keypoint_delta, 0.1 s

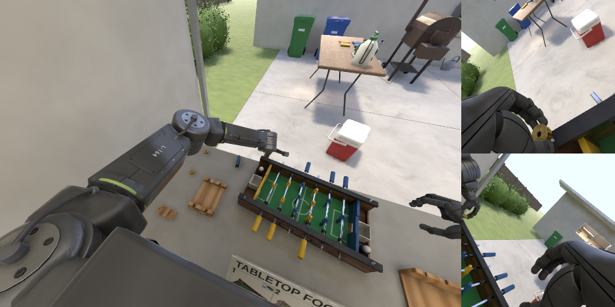R 471 387 138, 1 91 41, 2 -41 91, 38, tips 12 14 105, 20 64 105, 5 65 105, -8 34 56, -18 33 50. L 178 569 493, 0 100 0, -34 0 -94, 19, tips 13 -24 105, 20 -54 105, 5 -56 106, -9 -35 51, -18 -34 46. Base. Camera 683, 0 75 66, 100 0 0

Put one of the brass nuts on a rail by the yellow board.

R500500500500498504499502496t500500500i500500500m500499500r500500499l500500500 L500506499506499514496500487t500496499i500501500m500504498r500500499l500500500 B500500500
